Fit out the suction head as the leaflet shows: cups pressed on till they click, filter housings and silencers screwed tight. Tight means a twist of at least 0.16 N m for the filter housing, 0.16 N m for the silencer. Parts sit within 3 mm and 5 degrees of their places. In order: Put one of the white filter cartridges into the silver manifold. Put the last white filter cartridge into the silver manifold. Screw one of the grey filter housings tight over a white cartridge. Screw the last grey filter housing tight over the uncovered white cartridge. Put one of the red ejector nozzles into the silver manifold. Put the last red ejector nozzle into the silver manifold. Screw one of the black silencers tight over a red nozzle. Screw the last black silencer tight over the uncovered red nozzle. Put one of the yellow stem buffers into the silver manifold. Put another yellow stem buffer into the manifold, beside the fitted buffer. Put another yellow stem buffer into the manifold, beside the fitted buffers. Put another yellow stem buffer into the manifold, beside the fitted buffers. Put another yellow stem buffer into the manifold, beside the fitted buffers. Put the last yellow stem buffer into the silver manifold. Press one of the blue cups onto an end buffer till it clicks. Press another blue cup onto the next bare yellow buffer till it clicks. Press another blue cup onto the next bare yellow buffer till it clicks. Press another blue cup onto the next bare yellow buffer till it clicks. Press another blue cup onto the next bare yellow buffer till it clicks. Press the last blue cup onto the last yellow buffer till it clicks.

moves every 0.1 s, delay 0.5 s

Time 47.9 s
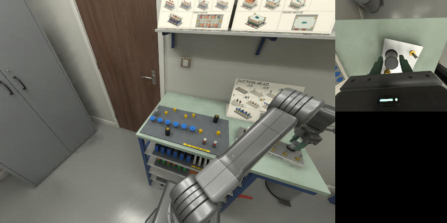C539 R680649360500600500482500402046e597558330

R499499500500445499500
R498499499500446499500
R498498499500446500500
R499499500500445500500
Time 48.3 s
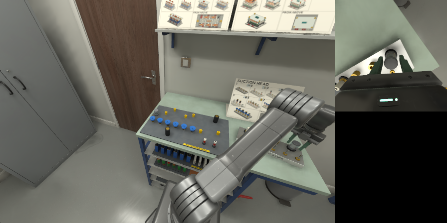C539 R680649359500600500560500420046e597558330

R499499500500445500500
R498499499500446500500
R498499499500446500500
R499499499500445500500
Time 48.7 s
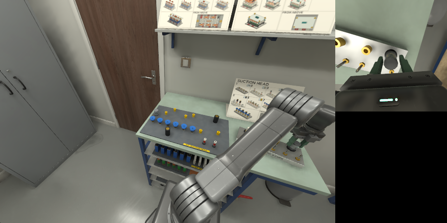C539 R680649360500600500600500490046e597558330

R499499499500445500500
R499499499500448500500
R499498500501458500500
R499498500501470500500
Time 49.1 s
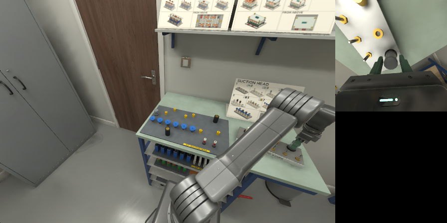C539 R679649360500600500575500566046e597558330

R499499499500484500500
hold
hold
R498498500500501499479
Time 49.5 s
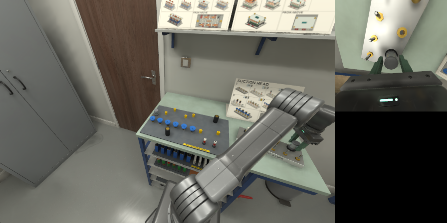C539 R680649359500600500503500600046e597558330

hold
R499499499500500500500
hold
hold
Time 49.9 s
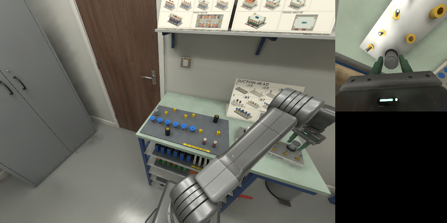C539 R680649359499600500474500597046e597558330

hold
hold
hold
R499500500500511500500
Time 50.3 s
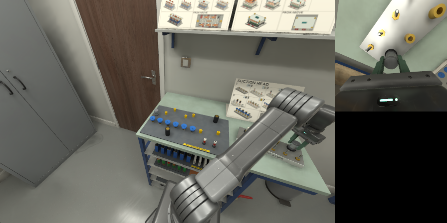C539 R680648360500600500475500597035e597558330

R499500500500523500500
R499500500500537500500
R499500500500549500500
R499500500500554500500
R499500500500555500500
R499500500500556500500
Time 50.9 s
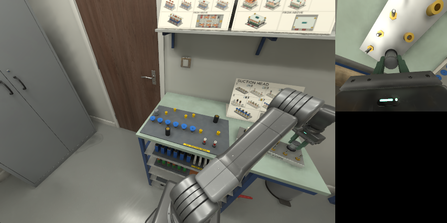C539 R680648360500600500481500598034e597558330

R499500500500556500500
R499500500500555500500
R499500500500555500500
R499500500500555500500
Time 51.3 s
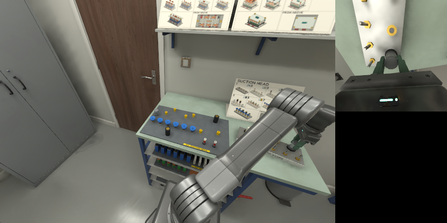C539 R680648360500600500555500584034e597558331

R499500500500555500500
R499500500500555500500
R499500499500556500500
R499500499500555500500
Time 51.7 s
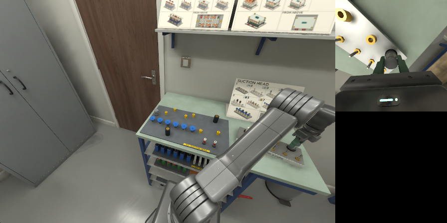C539 R680649360500600500599500516034e598558330

R499500499500555500500
R499500499500555500500
R499500500500555500500
R499500499500555500500
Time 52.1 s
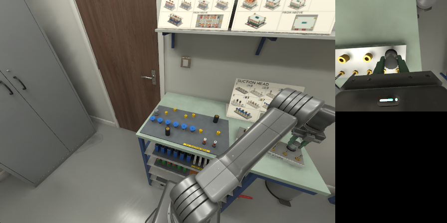C539 R680649360500600500579500438034e598558330

R499500499500555500500
R499500499500555500500
R499500499500555500500
R499499499500555500500
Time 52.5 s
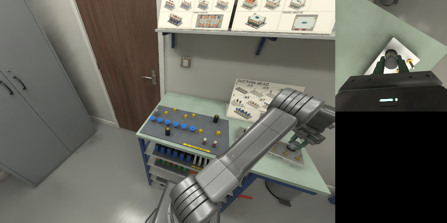C539 R680649360500600500508500400034e598558330

R499499499500554500500
R499499500500554500500
R499499500500555500500
R499499500500555500500
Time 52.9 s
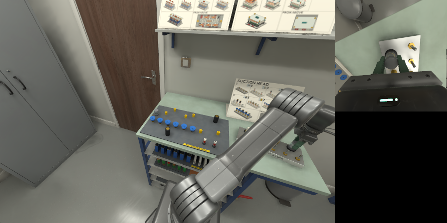C539 R680649360500600500432500427034e598558330

R499499499500553500500
R499499499500542500500
R499499499500529500514
R499499500500516500512
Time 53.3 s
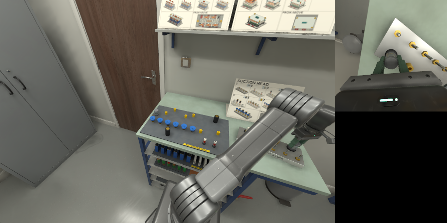C539 R680649360500600500400500501034e597558330

hold
hold
hold
hold
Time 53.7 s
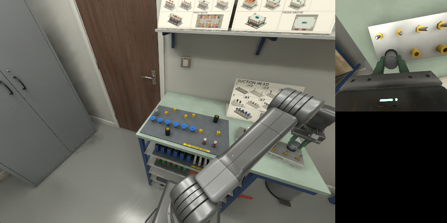C539 R680649359500600500424500565034e597558330

R498499499
hold
hold
hold
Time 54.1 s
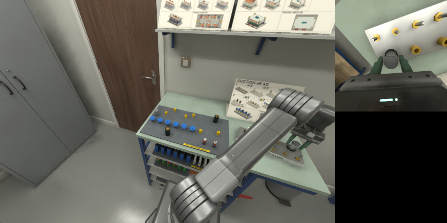C539 R680649360500600500430500572046e597558330

R499499499500482500500
R499499499500463500500
R499499500500453500500
R499499500500448500500
R499499499500445500500
R499499499500445500500
R499498499500445500500
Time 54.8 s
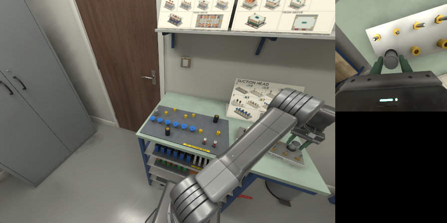C539 R679649359500600500428500569046e597558330

R499499500500445500500
R499499500500445500500
R498499500500445500500
R498498499500445500500
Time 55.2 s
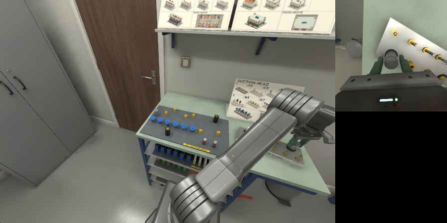C539 R680649359500600500400500492046e597558330

R499499499500445500500
R499499500500445500500
R499499500500445500500
R499499500500445500500
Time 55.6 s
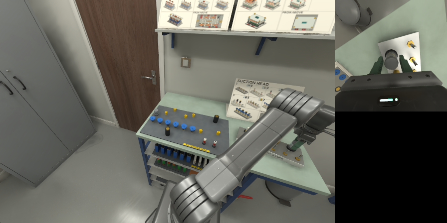C539 R680649360500600500439500421046e597558330

R499499499500445500500
R498499499500445500500
R498498499500445500500
R499499500500445500500
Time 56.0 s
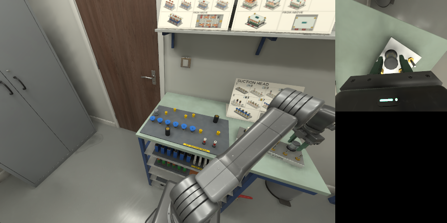C539 R680649360500600500517500402046e597558330

R499499500500445500500
R498499499500445500500
R498498499500445499500
R499499500500445499500
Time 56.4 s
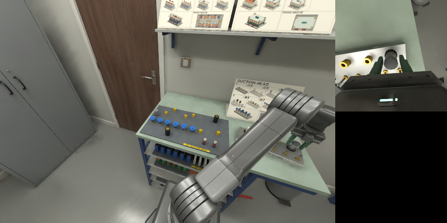C539 R680649360500600500585500447046e597558330

R499499500500446500500
R499499499500450500500
R499499499500458500500
R498499499500475500500
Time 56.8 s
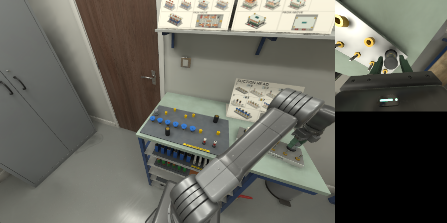C539 R679649360499600500596501527046e597558330

hold
hold
R499498500500500500479
hold
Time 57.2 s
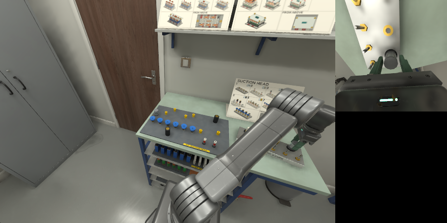C539 R680649360500600500547500588046e597558330

R499499499
hold
hold
hold
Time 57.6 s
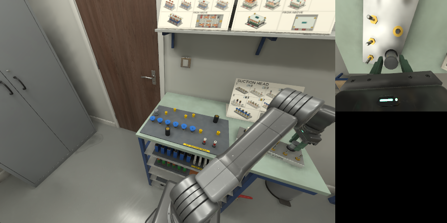C539 R679649360500600500527500596046e597558330

hold
hold
R499499500500514500500
R499499500500530500500
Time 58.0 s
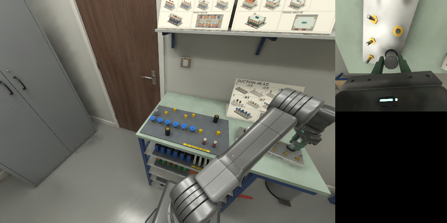C539 R679649360500600500527500596035e597558330

R499499500500542499500
R499499500500550499500
R499499500500554500500
R499499500500555500500
R499499500500555499500
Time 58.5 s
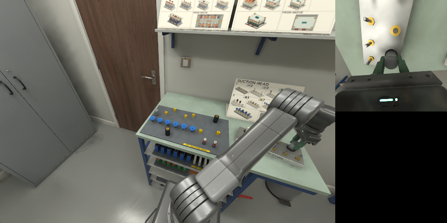C539 R680649360499600500541500591034e598558330

R499499500500555499500
R499499500500555500500
R499499500500555500500
R499499500500555500500
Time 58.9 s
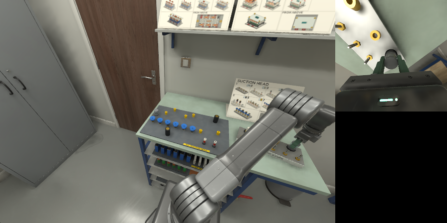C539 R680649360499600500588501548034e598558331

R499499500500555500500
R499499500500556500500
R499499499500556500500
R499499499500555500500
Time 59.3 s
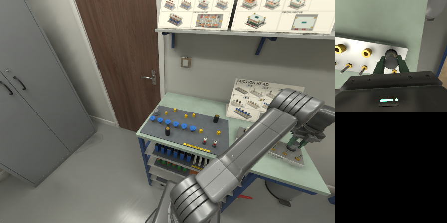C539 R680649360500600500591500458034e598558330

R499499499500555500500
R499499499500555500500
R499499499500553500500
R499499499500546500500
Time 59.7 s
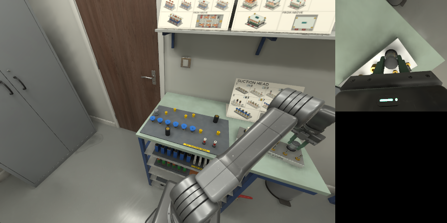C539 R680649360500600500529500404034e598558330

R499499499500537500500
R499499499500531500500
R499499499500527500500
R499499499500523500500
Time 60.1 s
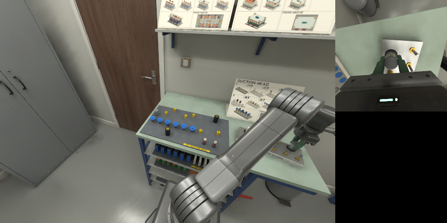C539 R680649359500600500449500414034e597558330

R499499500500519500500
R499499500500511500500
hold
R499499500500502500500
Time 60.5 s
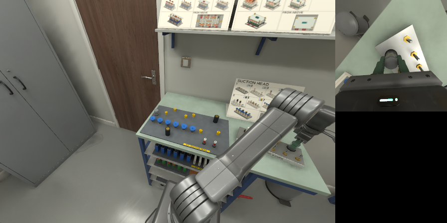C539 R680649359500600500412500452035e597558330

hold
R499499500500501500514
hold
hold
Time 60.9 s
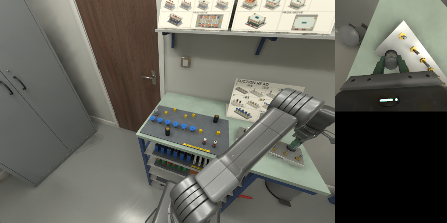C539 R680649359500600500405500470034e598558330

hold
hold
hold
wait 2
R499491500
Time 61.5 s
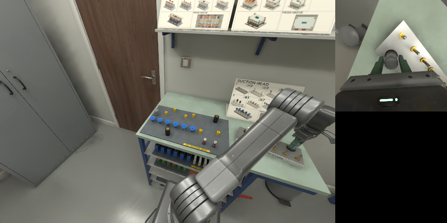C539 R680649359500600500404500471048e598558330

R498483500
R498474500
R495469501500499500500
R482474506500495500500
R468481512500490500508
R456488518500487500500
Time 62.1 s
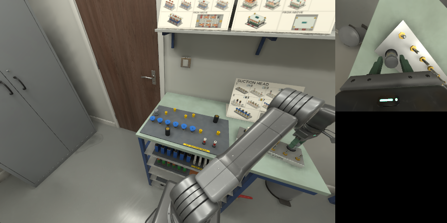C539 R680647359500600500404500471048e597558330

R450492520500485500500
R448495520500485500500
R448496520500485500500
R447497521500485501500
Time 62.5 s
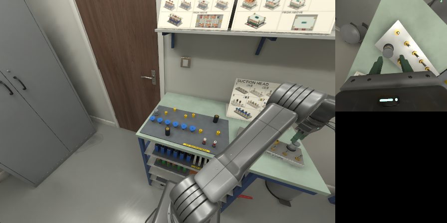C539 R674636362500600500406500466048e593552329

R447498521500485501500
R448499521500485500500
R447499521500485500500
R447499521500485500500
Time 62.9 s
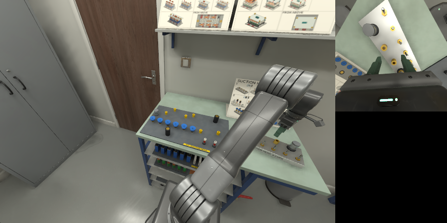C539 R654633370500600500415500447056e579540331

R448499520501485501500
R448499520500485501500
R448499521500485500500
R447499521500485500500
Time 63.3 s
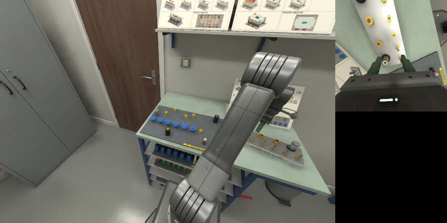C539 R631633380501600500430500429056e566532332

R448499521500485501500
R448499521501485501500
R448499521501485500500
R448499520500485500500
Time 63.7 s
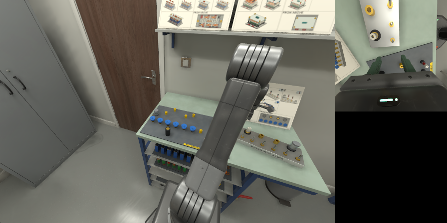C539 R609633389500600500448500414056e553527333

R448500520500485501500
R448500520500485501500
R449499520500485500500
R449499521500485500500
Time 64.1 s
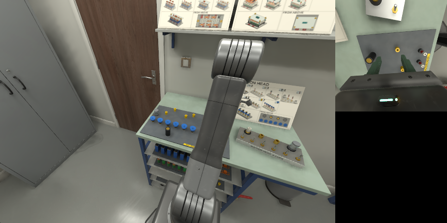C539 R586633399500600500469500405056e542524334

R448499521500485501500
R448499521500485501500
R449500520501485501500
R449500520501485501500
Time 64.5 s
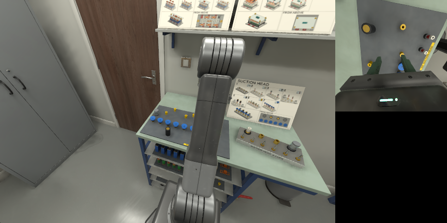C539 R563633408500600500492500400056e533524337

R449499520500485500500
R449499521500486500500
R449499521501485501500
R449500520500485501500
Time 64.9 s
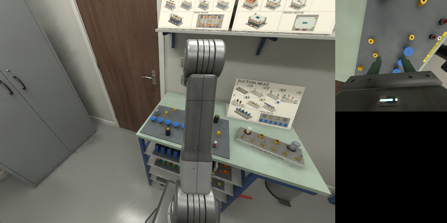C539 R541633417500600499515499401056e523525340

R449501520500485500500
R449504520501485500500
R450506520501485501500
R453510519500486501500
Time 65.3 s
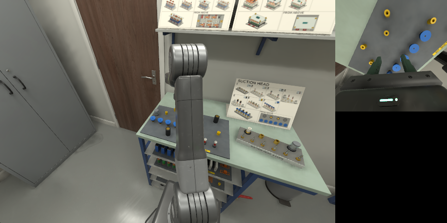C539 R518633427501600500537499407056e513529345

R457514517500486501500
R467517512500488501500
R480519507501492500500
R491516503501496500500
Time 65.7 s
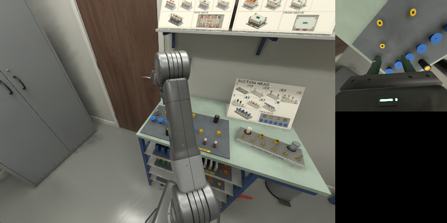C539 R496634436501600500557500418056e503535352

R497510500
R500504499
R501501499
R501499499
